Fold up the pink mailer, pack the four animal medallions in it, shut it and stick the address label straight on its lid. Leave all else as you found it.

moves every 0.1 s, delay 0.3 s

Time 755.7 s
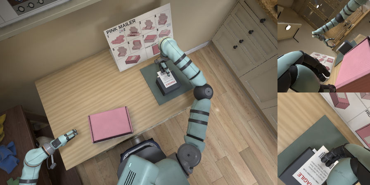C574 R534727340533568435470573561058t512504605i518575606m503575605e574698301 L409730253543582539439558446017t513475605i518446605m504446605e377702153

R498508514501499501500e481503503
R499512511
R500514507500500500500
R500518503499500499500
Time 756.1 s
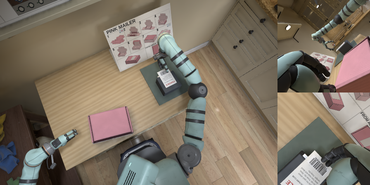C574 R532730347533569435469573561058t512504605i518575606m503575605e568698303 L409730253543582539439558446017t513475605i518446605m504446605e377702153

R500517501498500498500
R500516499496500497500
R501513498495500497500
R501509498495500497500
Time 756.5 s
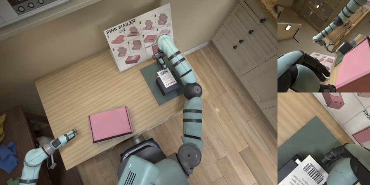C574 R532737350533567434469574560058t512504605i518575606m503575605e563701303 L409730253543582539439558446017t513475605i518446605m504446605e377702153

R502506497496499498500
R502504497497499498500
R502502498
R501500498
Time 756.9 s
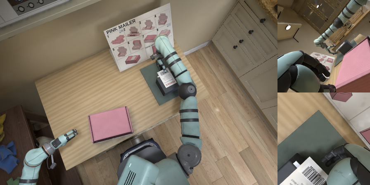C574 R532743350536561429473579554058t512504605i518575606m503575605e557704304 L409730253543582539439558446017t513475605i518446605m504446605e377702153

hold
hold
hold
hold
